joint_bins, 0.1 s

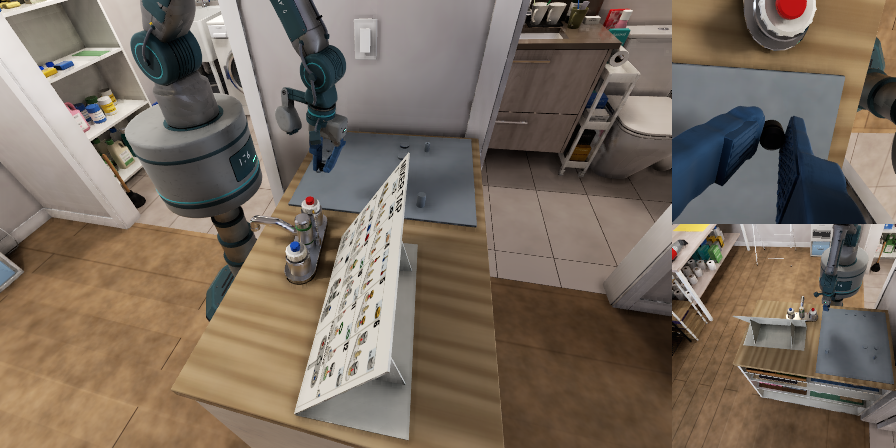R joints 13 33 120 0 36 -91, 439 -90 136, -16 4 -99, -97 20 17, 16. Torso joints 305. Base. Camera 694 -761 615, -23 68 -70, 97 24 -8

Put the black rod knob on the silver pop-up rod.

133 129 125 127 131 117 30 128 128 128 128
